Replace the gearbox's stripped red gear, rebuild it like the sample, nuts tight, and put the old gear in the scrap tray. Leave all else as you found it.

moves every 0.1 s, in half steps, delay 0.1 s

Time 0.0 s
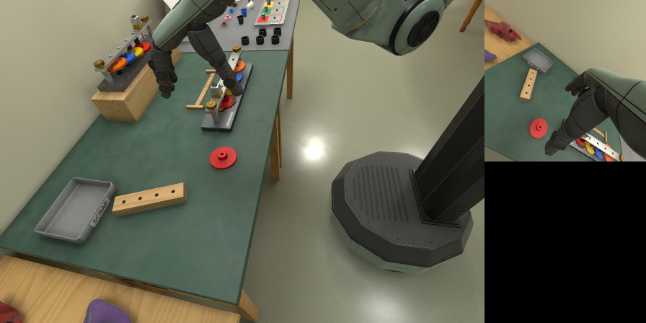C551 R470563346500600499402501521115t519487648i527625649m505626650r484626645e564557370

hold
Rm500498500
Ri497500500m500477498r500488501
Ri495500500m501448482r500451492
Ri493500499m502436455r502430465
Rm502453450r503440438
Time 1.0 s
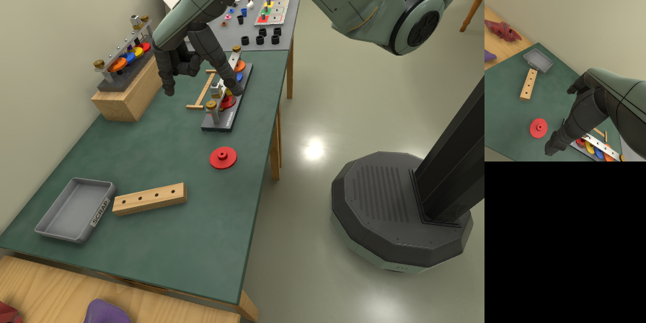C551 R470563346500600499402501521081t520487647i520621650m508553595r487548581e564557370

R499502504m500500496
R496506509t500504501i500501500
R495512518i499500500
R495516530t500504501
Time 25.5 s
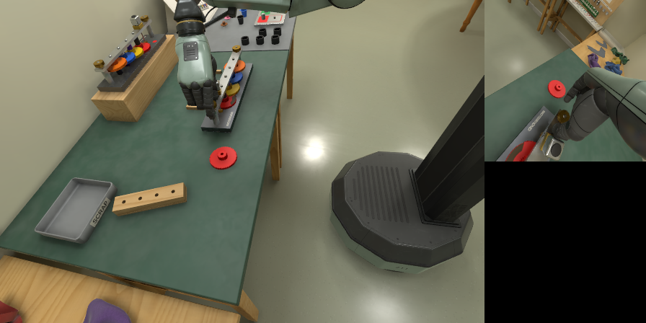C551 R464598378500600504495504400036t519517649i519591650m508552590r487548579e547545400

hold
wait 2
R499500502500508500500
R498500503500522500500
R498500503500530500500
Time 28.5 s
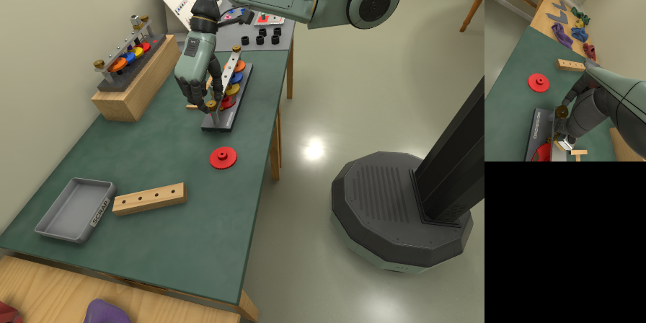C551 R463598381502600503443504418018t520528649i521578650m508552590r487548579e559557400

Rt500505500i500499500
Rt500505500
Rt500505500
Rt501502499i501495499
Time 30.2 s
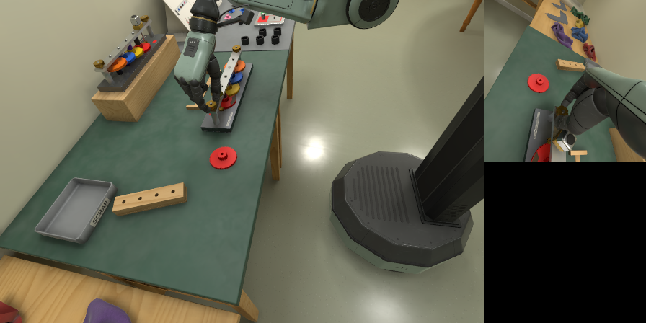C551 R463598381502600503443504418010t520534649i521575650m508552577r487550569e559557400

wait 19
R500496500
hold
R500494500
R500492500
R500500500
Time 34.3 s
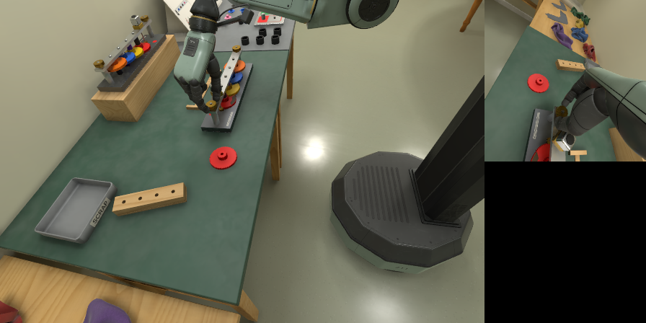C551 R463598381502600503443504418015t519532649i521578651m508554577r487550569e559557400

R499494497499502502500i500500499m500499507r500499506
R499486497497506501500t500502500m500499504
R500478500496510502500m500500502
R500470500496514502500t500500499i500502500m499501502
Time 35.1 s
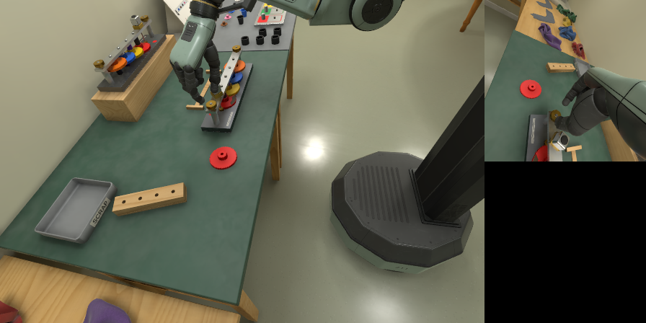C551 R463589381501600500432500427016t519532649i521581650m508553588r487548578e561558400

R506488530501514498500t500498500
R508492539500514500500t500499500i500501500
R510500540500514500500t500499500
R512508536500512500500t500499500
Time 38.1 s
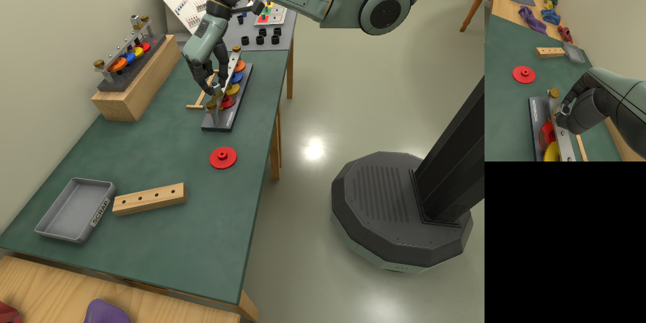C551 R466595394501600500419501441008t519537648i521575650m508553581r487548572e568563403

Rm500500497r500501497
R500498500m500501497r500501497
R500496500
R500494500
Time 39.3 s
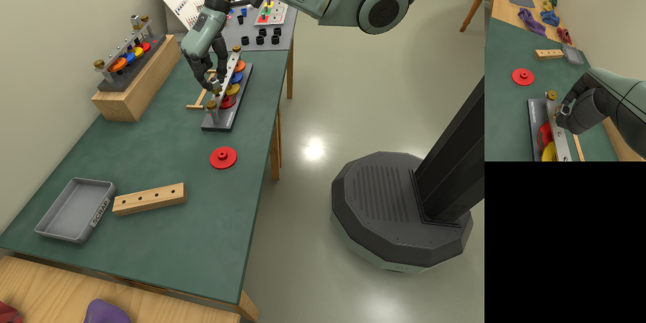C551 R466591394501600500419501441009t519537648i521575650m508554576r487552567e567563403

hold
hold
hold
R500496500
R500492500
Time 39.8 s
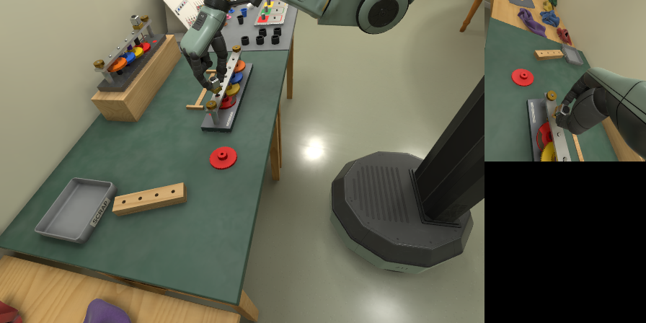C551 R466591394501600500419501441009t519537648i521575650m508554576r487552567e567562403

R500490500
R500490500
R500488500
R500488500
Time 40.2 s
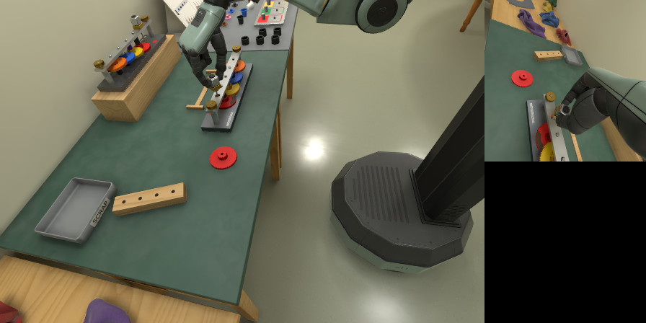C551 R466588394501600500419501441009t519537648i521575650m508554576r487552567e566562403

R500488500
R501488503t503516495
R501488503
R502490501
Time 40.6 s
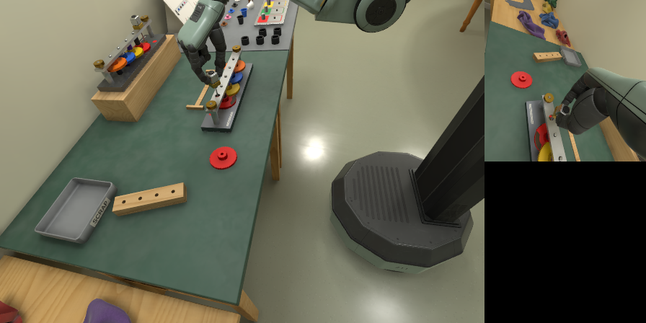C551 R466586394501600500420501441009t520537648i521575650m508554576r487552567e566561404

R502490501
R500488500
R500488500
R500488500
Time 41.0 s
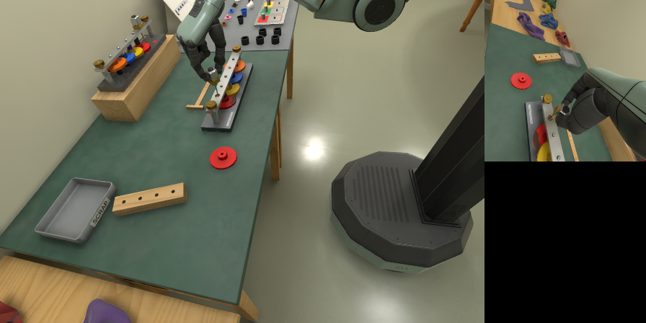C551 R466584394501600500419500441009t520537648i521575650m508554576r487552567e565561404

R500488500
R500486500
R501488498
R500488500
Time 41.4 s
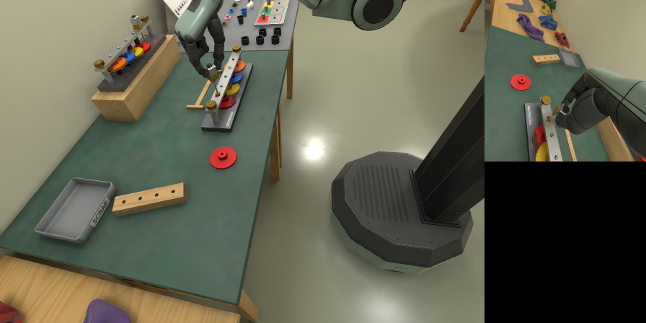C551 R466581394501600500419501441009t520537648i521575650m508554576r487552567e564560404

R500488500
R500488500
R500490500
R498488499
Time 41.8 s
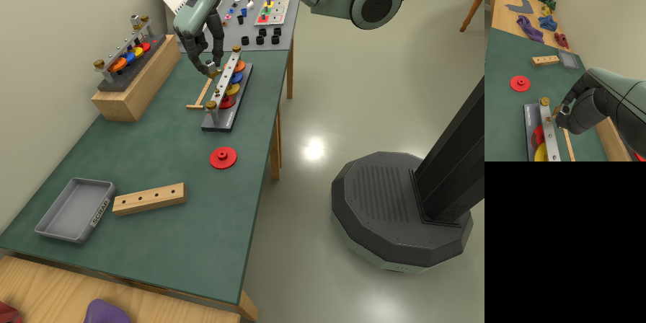C551 R466578394501600500420501441009t520537648i521575650m508554576r487552567e563560404

R499488497
R501488498
R503490499
hold
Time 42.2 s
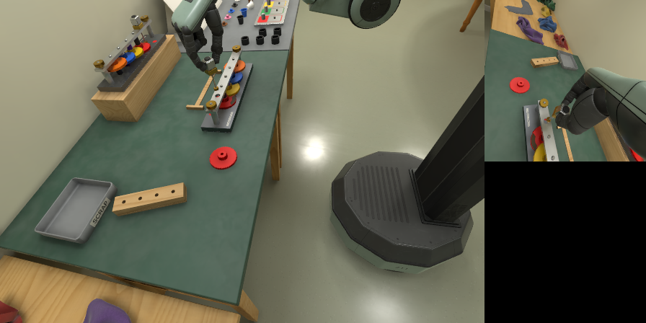C551 R466576394501600500419501441009t520537648i521575650m508554576r487552567e562559404

hold
Rt502516496i502483494
hold
R498500496502500501500
R494498491505500503500
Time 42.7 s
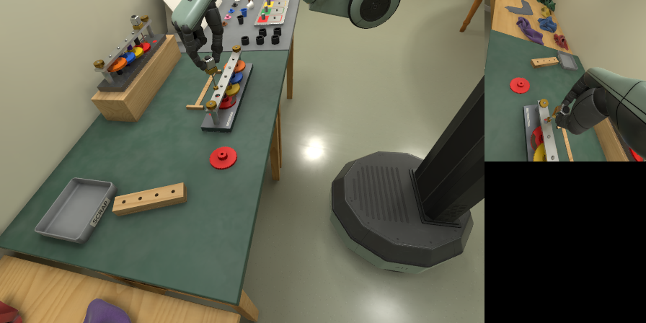C551 R466576394501600500419501441009t520536648i521575650m508554576r487552567e562559404

R489498481507500507500
R482498469512500510500
R479498463516500513500
R476496456519500515500
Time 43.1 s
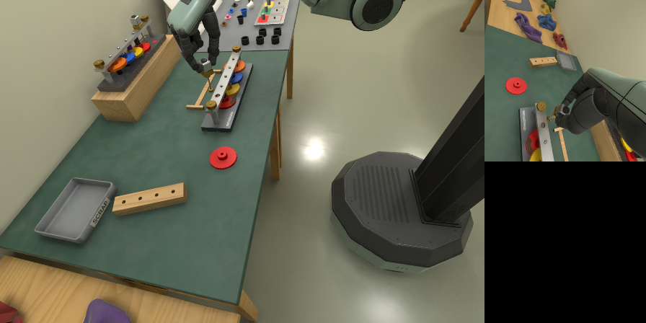C551 R463576390496600506419500441009t520536648i521575650m508554576r487552567e562559401

R477498451521500516500
R477502451521500516500
R477508454521500516500
R476516456519500515500
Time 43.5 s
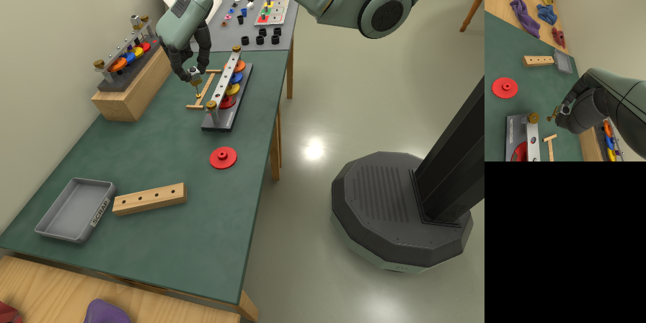C551 R457575381485597521419500441009t520536648i521575650m508554576r487552567e563560393

R477524459519500515500
R478528464519498515500
R479532467517498514500
R477534469516500515500
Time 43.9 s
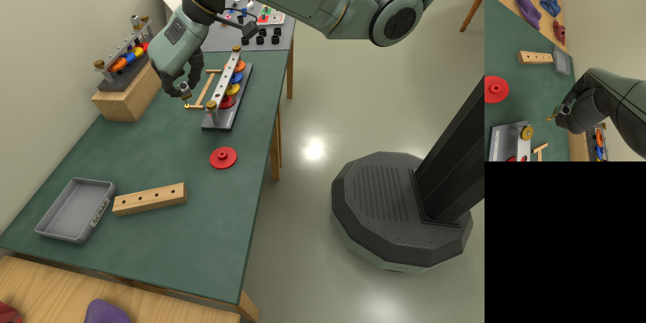C551 R451580372475590535420501441009t520536648i521574650m508554576r487552567e565561385

R476534470516500515500
R476536470517500514500
R476538470517500514500
R477538469518500516500
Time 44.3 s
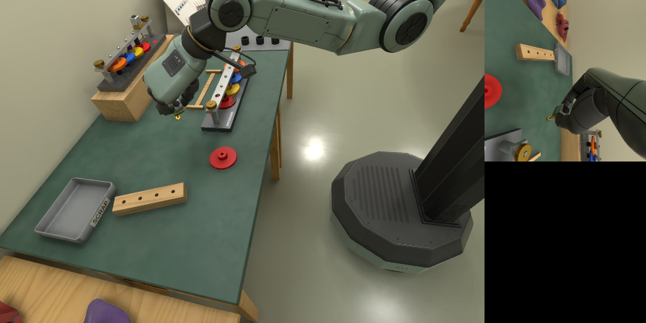C551 R445587366467582547419501441009t520536649i521574650m508554575r487552567e567562380

R481540471515498514500
R485544476512498510500
R489546483507500507500
R497544491
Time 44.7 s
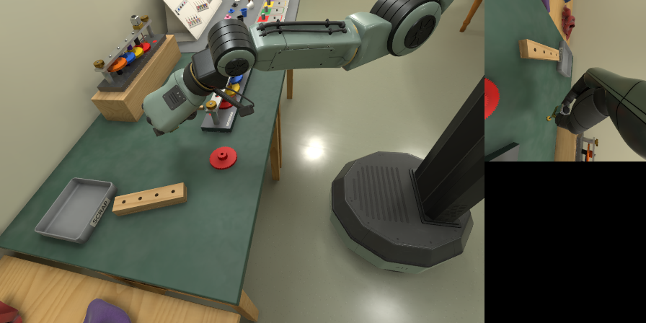C551 R440595360459572556419500441009t521536649i521574650m508554575r487552567e567561376

R499534497
R500522500
R501512503
hold
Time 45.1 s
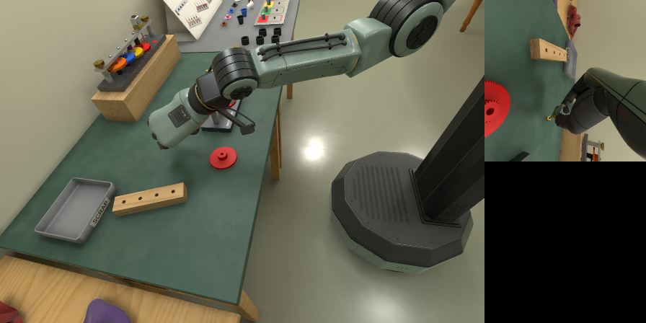C551 R440603359458571557419500441009t521536649i521574650m508554575r487552567e568561375

hold
R500500500
hold
R500502500t500514496i502487496
R501506498t500512497i502489497
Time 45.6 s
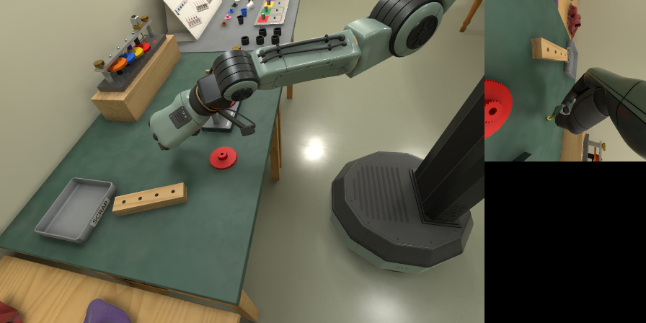C551 R440604359458571556419500441009t521536649i521574650m508554575r487552567e568561375

R502508497t500511497i501490497
R503508495t500510497i501491497
R504508493
R506508494t501509498i501491498
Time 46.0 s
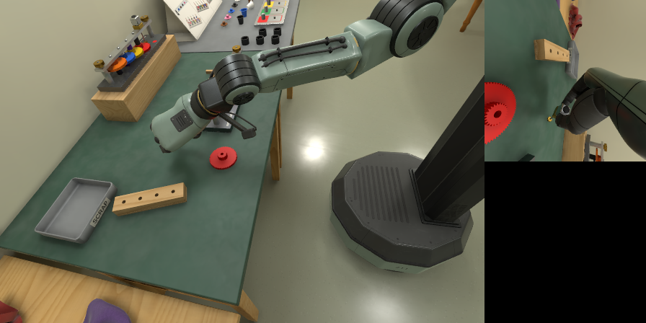C551 R440606358458571556419500441009t520536648i521575650m508554575r487552567e568561375

R505510496t501508498
R505510496i501491498
R505510496
R503510495
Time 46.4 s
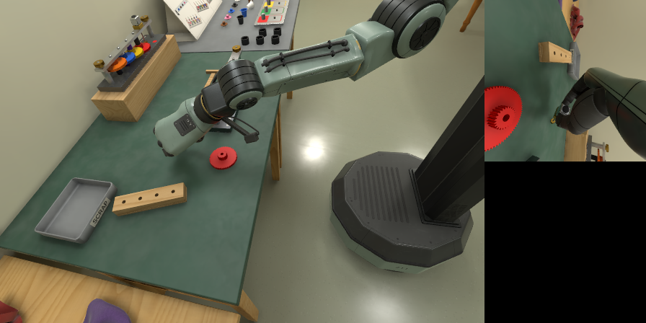C551 R441608357458571556419500441009t520536648i521575650m508554575r487552567e569562375

R503510495
R502510497
R502510497
R502512497
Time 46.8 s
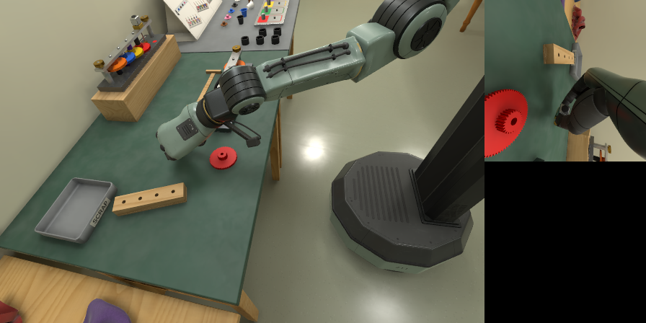C551 R442610356458571556419500441009t520536648i521575650m508554575r487552567e569562374

R502512497
R501510498
R501510498
R501510498
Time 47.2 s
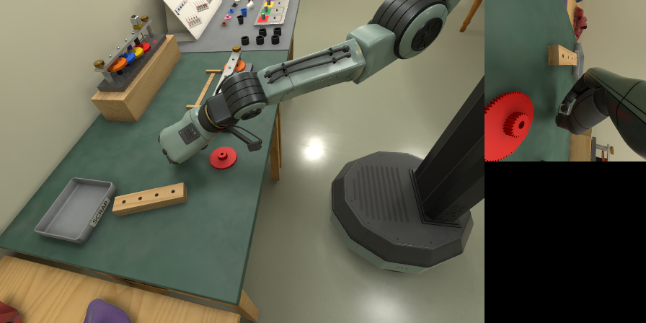C551 R442613355458571556419500441009t520536648i521575650m508554575r487552567e569562374

R501508498
R501506498
hold
hold
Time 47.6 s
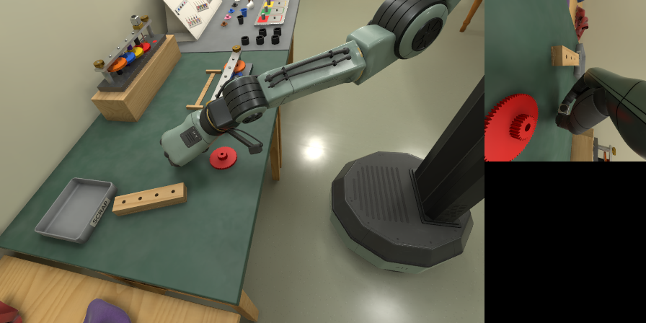C551 R443614355458571556419500441009t520536648i521575650m508554575r487552567e569562374

R500500500
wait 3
R500502500
R500504500
R502504501
R502504501
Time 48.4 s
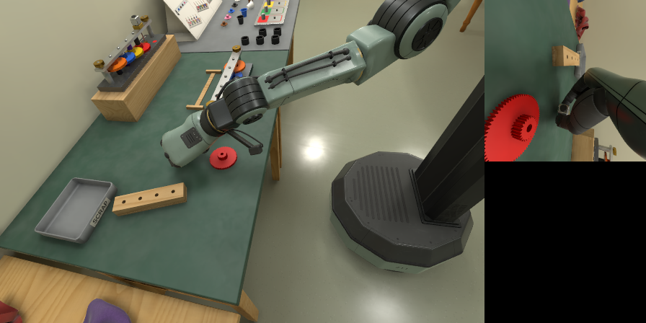C551 R442615355458571556419500441009t520536648i521575650m508554575r487552567e569562374

hold
R500504500
R500504500
R502504501
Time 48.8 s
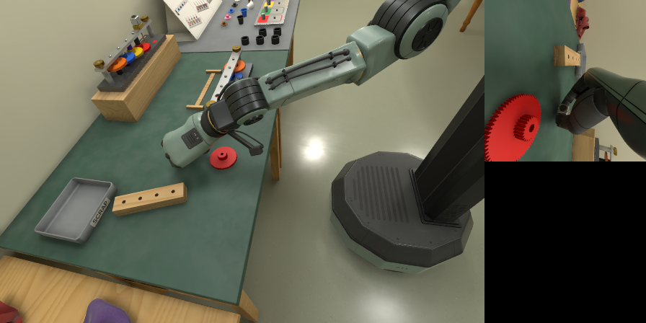C551 R443616355458571556419500441009t520536648i521575650m508554575r487552567e569562374

R500504500
R500504500
R500504500
R500506500
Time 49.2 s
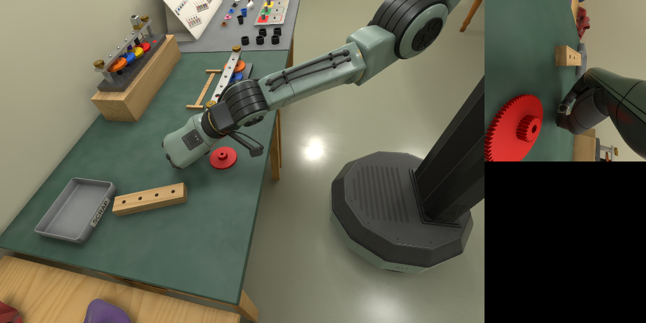C551 R443616355458571556419500441010t520536648i521575650m508554575r487552567e569562374

hold
hold
hold
Rt501504499i501496499
R500498500t500499500i500499500
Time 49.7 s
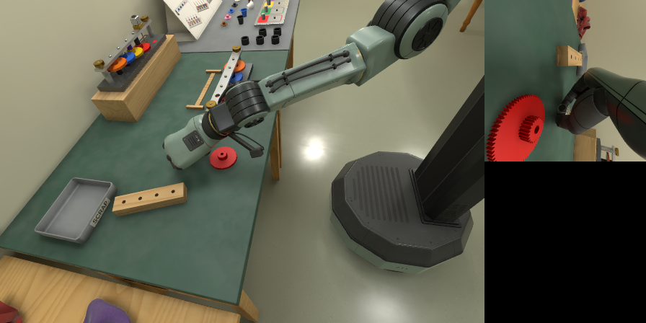C551 R443617355458571556419500441009t520536648i521575650m508554575r487552567e569562373

Ri500501500
hold
Rt500499500i500501500
Ri500501500
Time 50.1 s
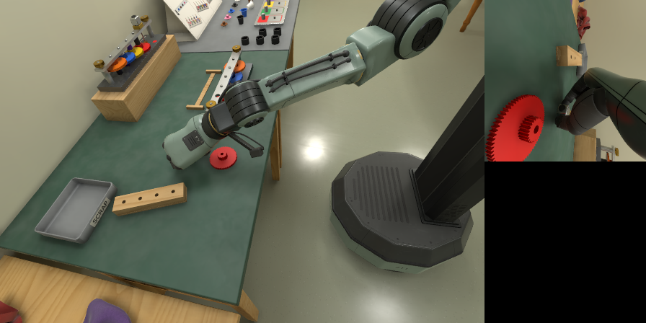C551 R443617355458571556419500441012t520534648i521577650m508554575r487552567e569562374

Rt500497500i500503500
R500498500t500495500i499506500m500499503r500498503
R502498501t500496500m500498506r500497507
Rm500498509r500497508
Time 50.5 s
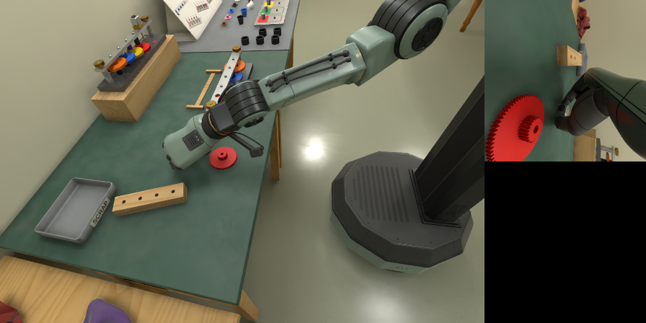C551 R443617355458571556419500441016t520532648i521580650m508554576r487552568e569562374

Rm500498506r500498507
R499500502m500501507r500500505
Rr500500504
R500500500m500502504
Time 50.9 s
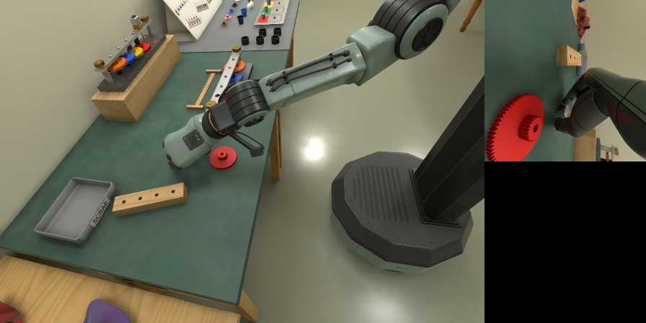C551 R443617355458571556419500441019t520529648i520584650m508551585r487548577e569562374

hold
Rm500500502
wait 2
R501494498
R502486497
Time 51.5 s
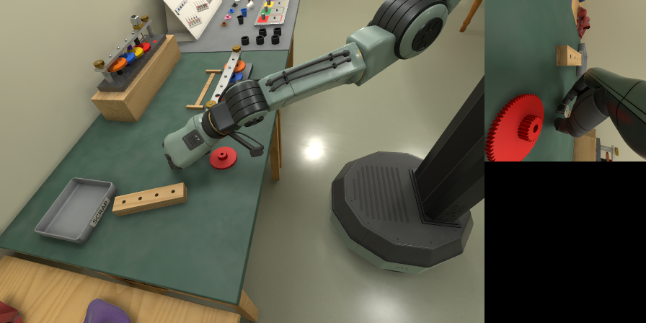C551 R443617355458571556419500441020t520529648i520584650m508552590r487548580e569562374

R504476493
R504466491
R507458490
R508456491500502500500
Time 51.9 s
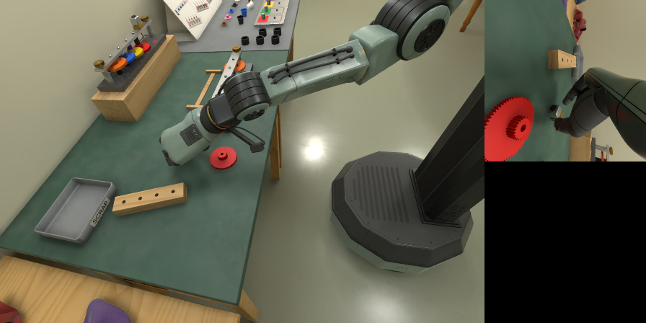C551 R444610353458571556419499441020t520529648i520584650m508552590r487548580e570562373

R508462498494510498500
R507466507489518495500
R507470514484522495500
R508472517482526495500
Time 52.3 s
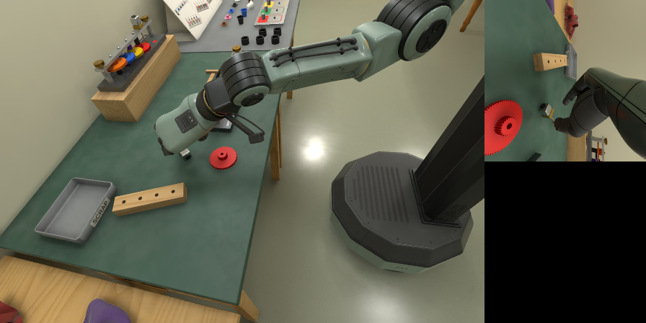C551 R446602354465576555414498448020t520529648i520584650m508552590r487548580e570562373

R510474518482528495500
R510472518483528494500
R509472520483528494500
R506472520482528495500
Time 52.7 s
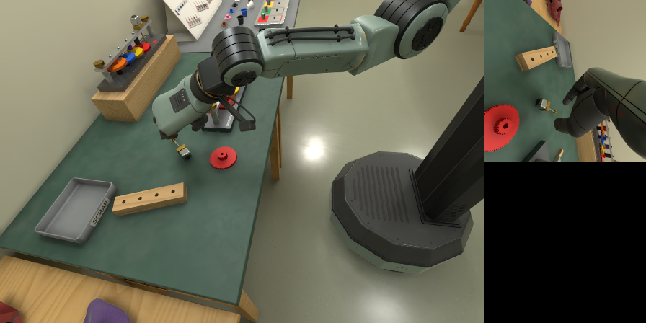C551 R449597357479584549405495468020t520529648i520584650m508552590r487548580e568561373

R506474520482526495500
R507474522483526494500
R507474522483528494500
R507472522482528495500
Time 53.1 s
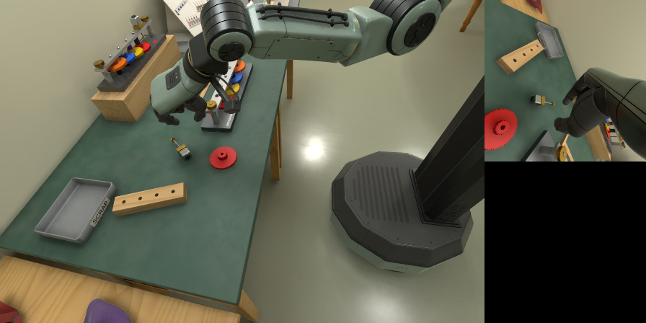C551 R451591362492591540401496489020t520529648i520584650m508552590r487548580e565559374

R508474524483526494500
R509478523483526494500
R509484520485528497500
R508490517490530501500
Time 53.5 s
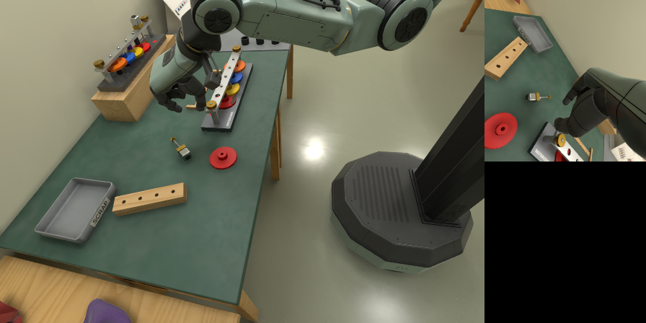C551 R454587366502596527401499510020t520529648i520584650m508552590r487548580e562557375

R507496514493532503500
R507502514495532504500
R507504514495532504500
R507502514495532504500t500501500i500499499
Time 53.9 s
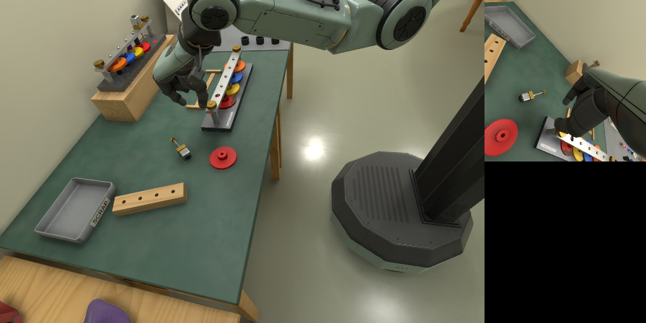C551 R456586369505598520406498535020t520529648i520584650m508552590r487548580e561556375

R506502516497532505500
R506502516497532505500i500499500
R506502513495532504500
R507504512495532504500
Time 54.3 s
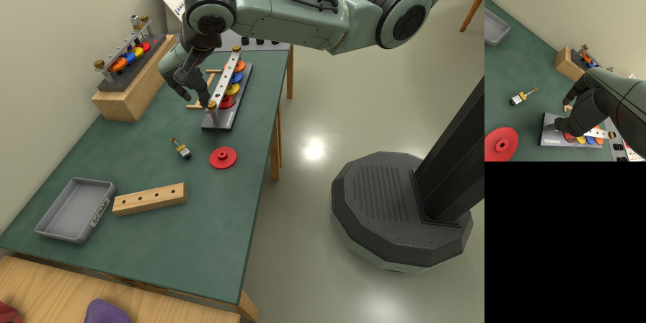C551 R458587372506599515418496557018t520530648i520583650m508552590r487548580e560556374

R507504514495532504500t500502500i500498500
R507502514495532504500t500501500i500499500
R509500515495532504500
R509500515495532504500t500499500i500499500
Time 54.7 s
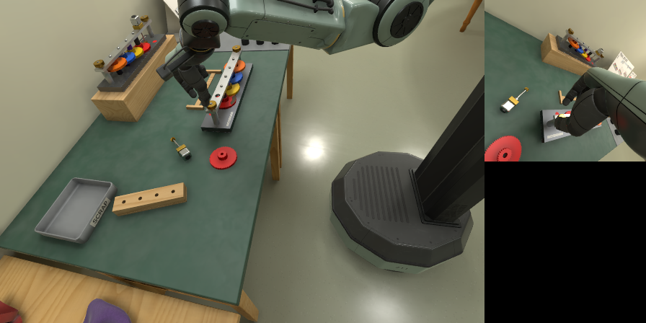C551 R459588375505599509435496576017t520531648i520582650m508552590r487548580e558554374

R509502515495532504500
R510504514497532505500
R510502514497532505500
R510502514495532504500t500501500
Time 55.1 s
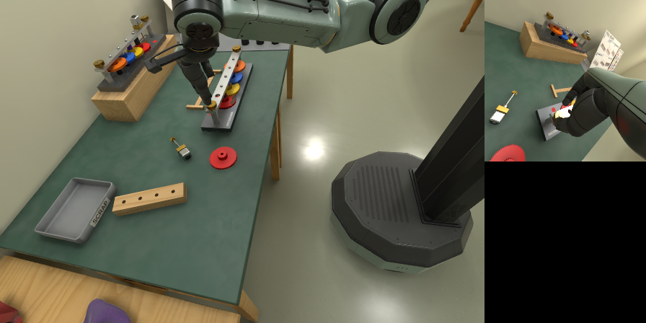C551 R461588378502600504456497590017t520530648i520581650m508552590r487548580e557552374

R510504514495532504500
R510506511495530504500
R506516509496526502500t500502500i500497500m500500499
R503526507497520501500t500505499i501493499m500500497r500500498
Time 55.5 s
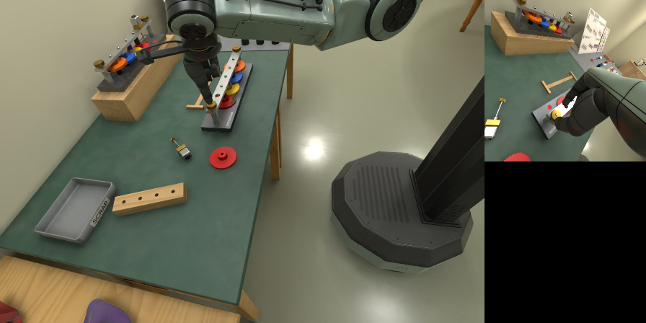C551 R463589380499600500479500598016t520531648i520581650m508552590r487548580e555551374

R501532503498514499500t499500500i500499500m499500500r500500501
R500534500500508500500t500499500r500500501
R500528500500504500500t500498501m500500502r500500501
R502518501500504500500
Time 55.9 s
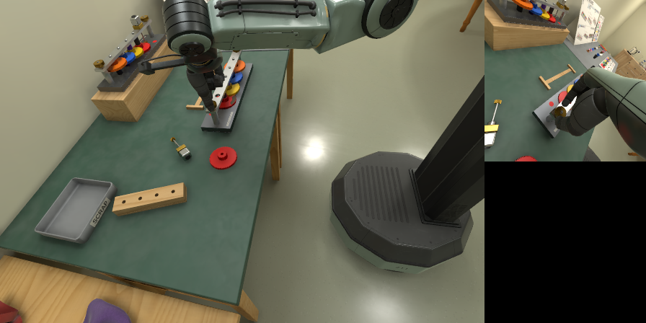C551 R464597381499600499488501599014t519533648i520579650m508552589r487548580e553549374

hold
R500502500
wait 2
R500498500i500501500
R498498499t500503500i500498500
Rt500506500i501495500
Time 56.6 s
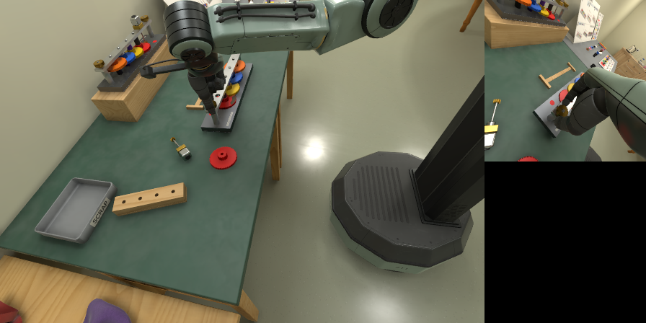C551 R464598381499600499490501599015t519532649i520580650m508552590r487548580e553549374

Rt500506500
Rt500501500i500499500
Rt500506498i500493498m500500499r500500499
Rt501512496i502488496m500499496r500500496
Rt501516495i502484495
